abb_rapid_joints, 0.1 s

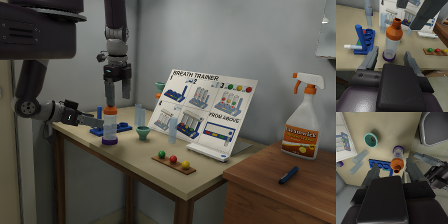R joints -5 40 31 93 -2 8 111, 467 -154 170, 15 1 -99, -96 24 -14, 78. L joints -37 75 45 75 -1 -87 0, 419 -87 92, 75 -59 -31, -61 -79 1, 73. Torso joints 877. Base. Camera -379 -520 344, 95 21 -23, 23 -97 7
T_ROB_R: MoveAbsJ [-5.2,39.9,31.0,92.6,-2.3,7.7,111.1], vmax, fine, tool0;
T_ROB_R: g_MoveTo 77.6;
T_ROB_L: MoveAbsJ [-37.2,74.9,44.9,74.7,-0.8,-86.5,0.3], vmax, fine, tool0;
T_ROB_L: g_MoveTo 73.5;
Set_torso [877.3];
Set_base [0.0,0.0,0.0];

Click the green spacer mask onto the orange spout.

T_ROB_R: MoveAbsJ [-2.2,34.5,41.9,89.0,-5.8,-0.4,92.2], vmax, fine, tool0;
T_ROB_L: MoveAbsJ [-37.1,74.7,46.9,75.9,-0.8,-89.8,0.3], vmax, fine, tool0;
